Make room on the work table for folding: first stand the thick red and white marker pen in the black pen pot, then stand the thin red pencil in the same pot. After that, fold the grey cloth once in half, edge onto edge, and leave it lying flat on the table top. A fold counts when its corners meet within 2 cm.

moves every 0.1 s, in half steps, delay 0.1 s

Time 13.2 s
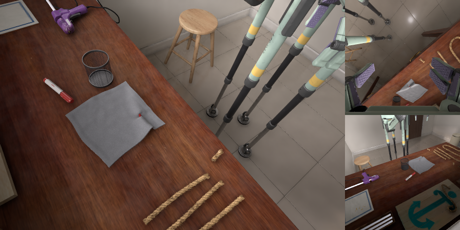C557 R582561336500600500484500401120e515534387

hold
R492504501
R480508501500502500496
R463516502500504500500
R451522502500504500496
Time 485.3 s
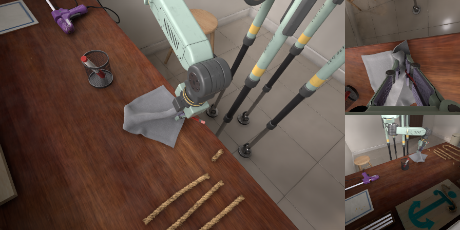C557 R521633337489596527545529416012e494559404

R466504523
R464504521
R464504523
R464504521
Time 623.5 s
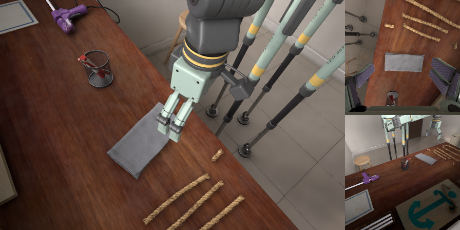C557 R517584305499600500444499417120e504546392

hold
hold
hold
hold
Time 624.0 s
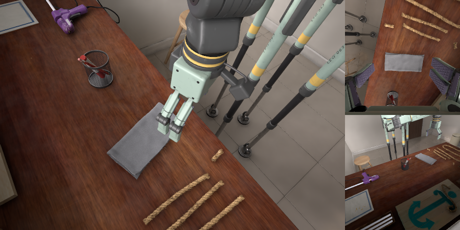C557 R517584305499600500444500417120e504546392

done
